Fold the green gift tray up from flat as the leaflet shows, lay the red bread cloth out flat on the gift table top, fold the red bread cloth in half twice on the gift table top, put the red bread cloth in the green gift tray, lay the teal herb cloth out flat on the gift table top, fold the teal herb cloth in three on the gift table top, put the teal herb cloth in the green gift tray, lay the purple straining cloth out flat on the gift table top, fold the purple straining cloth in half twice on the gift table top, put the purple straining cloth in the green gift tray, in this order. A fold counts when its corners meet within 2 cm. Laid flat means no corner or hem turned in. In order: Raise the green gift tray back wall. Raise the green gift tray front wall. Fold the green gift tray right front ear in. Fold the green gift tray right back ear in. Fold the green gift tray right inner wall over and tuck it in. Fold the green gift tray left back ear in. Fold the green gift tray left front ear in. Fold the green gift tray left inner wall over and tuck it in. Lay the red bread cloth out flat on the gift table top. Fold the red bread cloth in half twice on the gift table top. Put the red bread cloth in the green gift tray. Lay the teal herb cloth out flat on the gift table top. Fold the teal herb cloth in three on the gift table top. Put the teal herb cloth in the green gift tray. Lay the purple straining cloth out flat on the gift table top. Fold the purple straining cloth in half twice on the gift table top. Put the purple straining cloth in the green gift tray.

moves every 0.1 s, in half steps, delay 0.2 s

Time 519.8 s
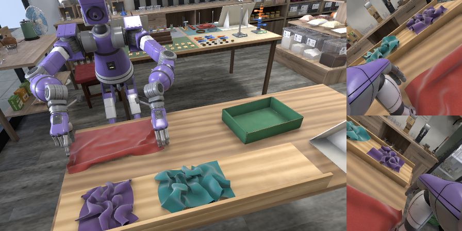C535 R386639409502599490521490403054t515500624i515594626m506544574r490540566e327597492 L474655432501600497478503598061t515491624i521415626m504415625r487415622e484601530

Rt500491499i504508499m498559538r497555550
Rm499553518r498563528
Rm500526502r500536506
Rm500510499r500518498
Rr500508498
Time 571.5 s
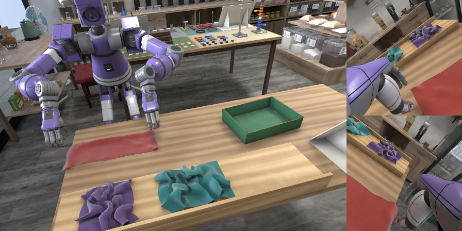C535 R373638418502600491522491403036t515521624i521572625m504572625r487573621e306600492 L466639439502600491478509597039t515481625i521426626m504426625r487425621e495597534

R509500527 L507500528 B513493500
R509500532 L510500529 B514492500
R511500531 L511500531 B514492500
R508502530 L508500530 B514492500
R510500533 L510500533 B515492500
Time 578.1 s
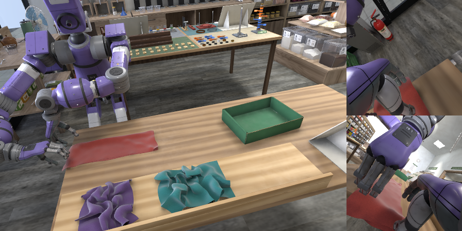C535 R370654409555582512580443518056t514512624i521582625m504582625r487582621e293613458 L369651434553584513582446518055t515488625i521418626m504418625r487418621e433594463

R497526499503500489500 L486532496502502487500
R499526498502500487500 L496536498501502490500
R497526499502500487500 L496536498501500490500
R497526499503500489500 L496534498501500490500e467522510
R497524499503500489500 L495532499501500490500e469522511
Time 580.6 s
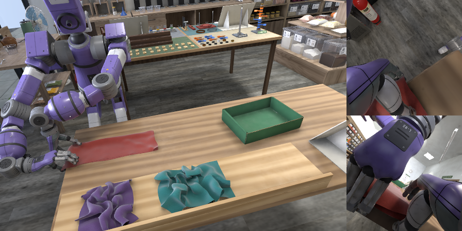C535 R376665410569571516569429516059t515512624i521585625m504587625r487585621e305623459 L370665434569571515569429516063t515493625i521415626m504415625r487415621e417601464

R495490499i500495500m500495500r500495500 L495490499i500505500m500505500r500505500
R495494499t500504500i500495500m500495500r500496500 Lt500497500i500505500m500505500r500504500
Rt500503500i500498500m500497500r500495500 L497498499i500501500m500501500r500504500
Rt500501500i500498500m500498500r500498500 Lt501493499i500504500m500502500r500505500
Rt500504500i500497500m500498500r500495500 L500500500t500499500i500501500m500501500r501500500
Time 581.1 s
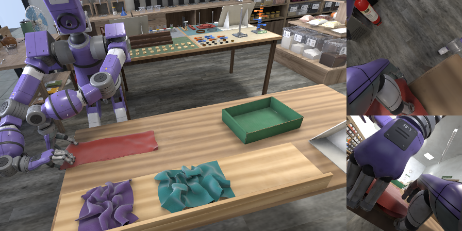C535 R374663410569571516569429516046t515517624i521577625m504578625r487578622e303623459 L369663433569571515569429516047t515484625i521422626m504423625r487422621e415600464

Rt500499500i500499500m500499500r500501500 Lt500496499i500504499m500502500r500503500
Rt500499500 Lt500491499i500508499m500505500r500505500
Lt500501500i500499500m500499500r500499500
Lm500499500r500496500
Lm500497500
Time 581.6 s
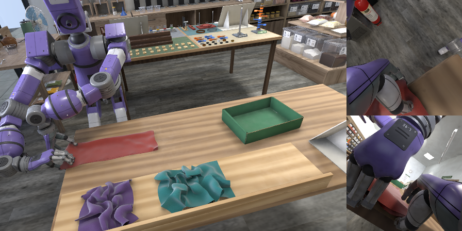C535 R374663410569571516569429516043t515518624i521576625m504576625r487576622e303623459 L369663433569571515569429516038t515479624i521427625m504425625r487427621e415600464

hold
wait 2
R497498499t500502500i500498500m500497500r500498500 L497500499t500497500i500502500m500502500r500502500
R495498499i500499500m500499500r500494500 L495498499i500501500m500501500r500506500
R492496498t500508499i500496499m500498499r500494500 L493498500t501491499i500504500m500502500
R492496498499500503500t500504500i500496500m500496500r500497500 L493498500499500503500t500495500i500505500m500504500r500503500
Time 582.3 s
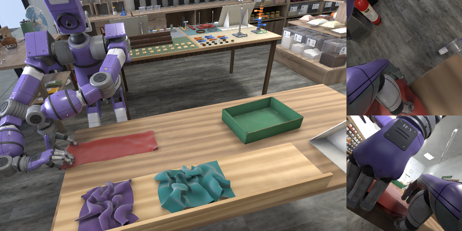C535 R374663409569571516569429516042t515518624i521575625m504575625r487576622e303622459 L368663433569571515569429516042t515481624i521424625m504424625r487424622e415600464

R495496499t500508500i500491500m500495500r500495500 L493498500t500496500i500510500m500510500r500505500
R495498499t500509501i500490501m500491501r500495500 L495498499t499496500i500507500m500512500r500508500
R495498499t499500500i501500500m500499500 L495498499499500503500i500506500m500510500r500505500
R493498500499500503500t500506499i500498499m500497499r500494500 L495498499t500494500i500506500r500505500
R493496500t500503500i500495500m500496500r500496500 L495498499499500503500t500491500m500505500r500505500
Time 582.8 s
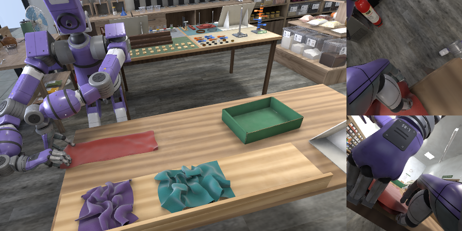C535 R372662409568572516570430516023t515528625i521565626m504567626r487567622e302622459 L366662433568572515570430516024t515474624i521434625m504435625r487434622e413600464

R495496499499500503500i500496500m500495500r500495500 L495496499499500503500t500497500i500506500m500505500
R495496499499500503500t500503500i500496500m500495500r500495500 L495496499499500503500t500496500i500506500m500505500r500505500
R495498499500500504500t500504500i500495500m500495500r500495500 L495498499499500503500t500496500i500506500m500505500r500505500
Rt500504500m500495500r500495500 Li500506500m500505500r500505500
Rt500504500i500495500m500495500r500495500 Lt500495500i500506500m500505500r500505500
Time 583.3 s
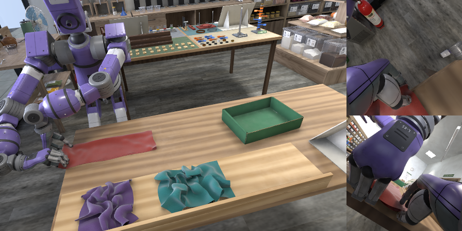C535 R370662409566574515572432516015t515532624i521562625m504562625r487560622e300621459 L365662432566574515572432517009t515467624i521442626m504443625r487440622e413599464

Rt500504500i500495500m500495500r500495500 Lt500495500i500506499m500506500r500505500
Rt500505500i500495500m500495500r500495500 Lt500495500i500507499m500506500r500505500
Ri500495500m500495500r500495500 Lt500494500r500506500
Rt500505500i500494500m500494500r500495500 Lt500492499m500503499r500506500
Rt500506500i500493499m500494500r500495500 Lt501492498i500505499m500503499
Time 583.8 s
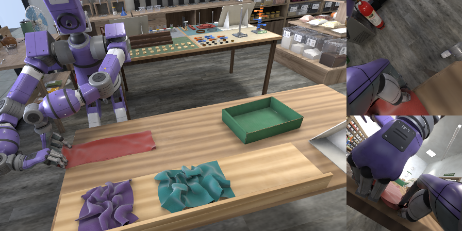C535 R370661409565574515572433516002t515538625i521554626m504555626r487552622e300620459 L365662432566574515572433517000t515462625i521448626m504451626r487448622e413599464

R500496500498500501500t500508499i500493498m500493499 L502494499499500503500t501485495i499509497m501505498
R503490501499500505500t500510497i499493498m501495498 L505484501499500505500t502479492i498513495m501507497
R507484500499500510500t501518494i498490496m501493496 L508478502498500508500t502478491m501507496
R510478501499500510500t502525491i498487495m501491495 L508474502499500510500
R511476503496500509500 L511474503499500510500
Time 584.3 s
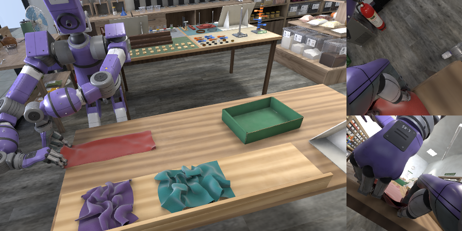C535 R371660409563576515574435517000t515537626i522551626m504552627r487547622e299620459 L365659433564576514574435517000t514462626i521449626m504452626r487453622e415599464

R514472504495500512500 L515472503498500513500
R516468504496500514500 L518470503496500514500e552488498
R518470503497500515500 L519470505497500515500
R518468503497500515500 L519470505497500515500
R519468505496500514500e491470489 L519470505497498515500
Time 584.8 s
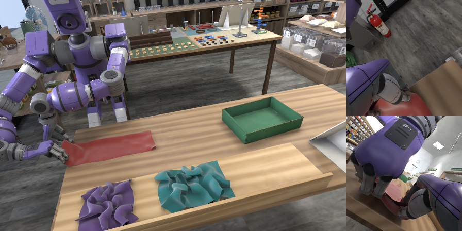C535 R374653409554583513581444519000t515537626i521551626m503552627r487547622e295616458 L368652433554583512581444518000t514462625i520449626m504453626r487453622e426597463

R516474504497500511500 L515474503498498513500
L508486502t503478492
hold
R499500498500500500500
hold
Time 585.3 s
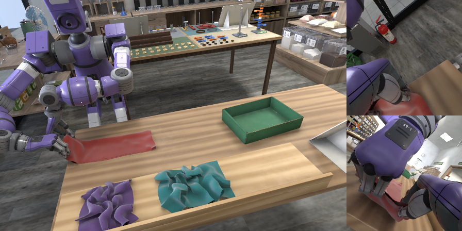C535 R377647410546588511586453520000t515537626i521551626m503552627r487547622e293610456 L372646434545589510586453520000t514462625i520449626m504453626r487453622e437596464

R505494501498500504500 L505494501499500503500
R518482503497500511500 L518482503497500511500
R529472506497500518500 L528474505496500516500
R534470508496500521500 L533470506495500519500
R532470507495500519500 L532470507496500521500
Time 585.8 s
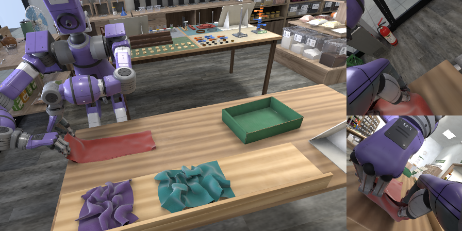C535 R378646410543590510587456520000t515537626i521551626m503552627r487547622e293608455 L373645434543590510588456520000t514462625i520449626m504453626r487453622e440596465

R529468506495500519500 L532470507498500520500
R532472507496500521500 L533472506498500520500
R534476508496500521500 L536476507495500519500
R536478507495500519500 L537480509495500519500
R536480507495500519500e533464477 L535482510498500520500
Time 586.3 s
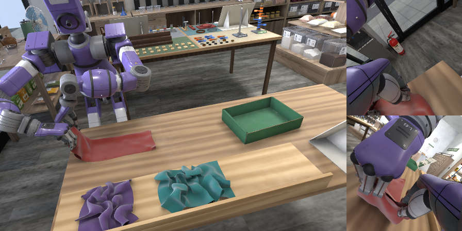C535 R387638412523597506595476522000t515537626i521551626m503552627r487547622e298600449 L382636436523597505595476522000t514462625i520449626m504453626r487453622e456597471

R536480507495500519500 L534482508498500520500
R536480507495500519500 L536482507495500519500
R531484505496500516500 L531484505497500515500
R515492503 L516492504500500507500
hold
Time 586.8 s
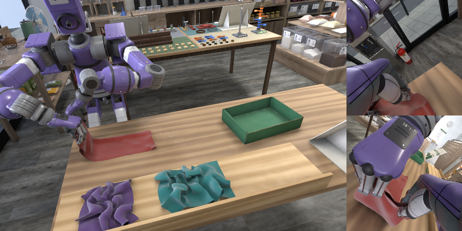C535 R396632414506600501597494522000t515537626i521551626m503552627r487547622e307592443 L391632438506600501597495522000t514462625i520449626m504453626r487453622e470601480

R497500499
hold
hold
B500501500
B500504500
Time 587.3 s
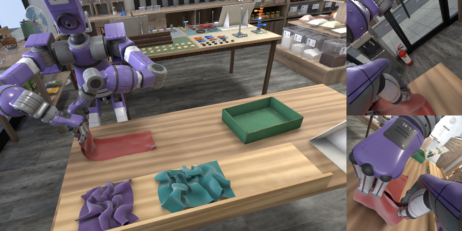C535 R397632414504600501597496522000t515537626i521551626m503552627r487547622e310590443 L392631438504600501597496522000t514462625i520449626m504453626r487453622e472601482

B500510500
B500516500
B500521500
B500525500
L500500500 B500529500
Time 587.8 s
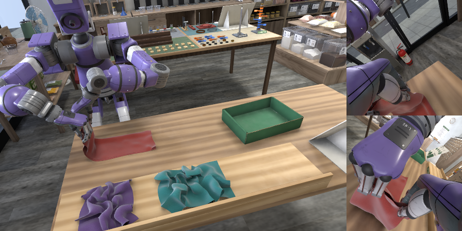C535 R401632415504600501597496522000t515537626i521551626m503552627r487547622e313590443 L395631439504600501597496522000t514462625i520449626m504453626r487453622e476601483

B501532500
B501535500
B500537500
B500537500
B500535500
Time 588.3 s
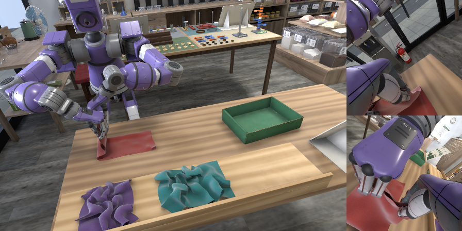C535 R418632419504600501597496522000t515537626i521551626m503552627r487547622e329590447 L413631443504600501597496522000t514462625i520449626m504453626r487453622e491601486

B500533500
B501531500
B501529500
B500525500
B500519500
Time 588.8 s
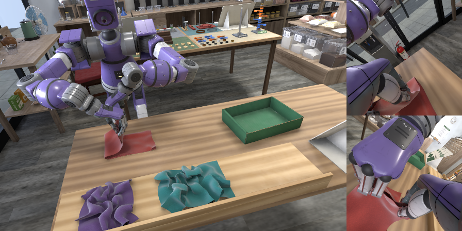C535 R436632423504600501597496522000t515537626i521551626m503552627r487547622e347590451 L431631447504600501597496522000t514462625i520449626m504453626r487453622e509601490

B500513500
B500508500
hold
hold
hold
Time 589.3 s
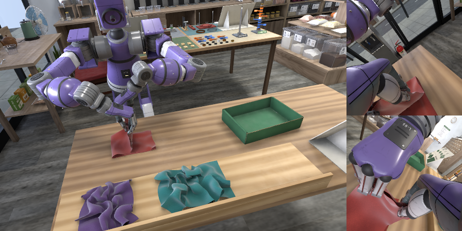C535 R444632424504600501597496522000t515537626i521551626m503552627r487547622e357590453 L439631448504600501597496522000t514462625i520449626m504453626r487453622e519601492

hold
hold
hold
R511512503498500508500 L511512503498500508500
R522524506497500518500 L522526506497500518500
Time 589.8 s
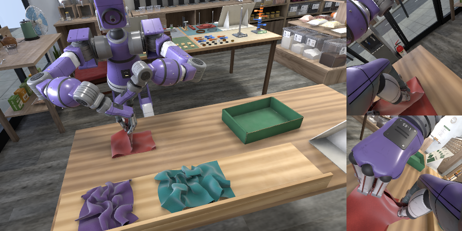C535 R444632424504600501597496522000t515537626i521551626m503552627r487547622e357590453 L439631448504600501597496522000t514462625i520449626m504453626r487453622e519601492

R532528507494500522500 L529534506495500524500
R531528505494500522500 L529532506494500522500
R527530507494500522500 L526532506496500521500
R527532507496500521500 L526532506496500521500
R525528504497500518500 L524532505497500518500
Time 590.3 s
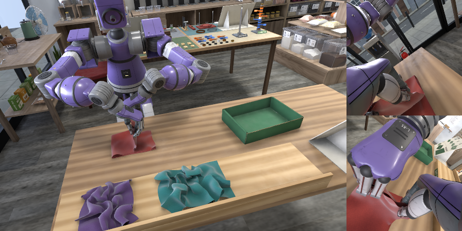C535 R450638426487599497597513522000t515537626i521551626m503552627r487547622e366589451 L444638450488599497597513522000t514462625i520449626m504453626r487453622e525607502

R521528504496500516500 L521530504496500516500
R519528505495500515500 L518530503497500515500
R519530505495500515500 L518530503497500515500
R518530503497500515500 L518530503497500515500
R518528503497500515500 L520528502497500515500
